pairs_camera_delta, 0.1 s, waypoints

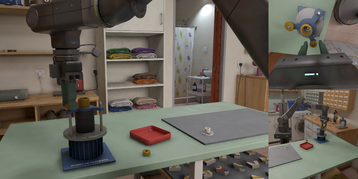R -186 40 644, 1 99 16, 56 13 -82, 40. Camera 318, -1 -99 -16

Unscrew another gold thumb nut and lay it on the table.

position x=+0 y=+0 z=+1 rotation rx=+0.2 ry=+21.3 rz=+3.8
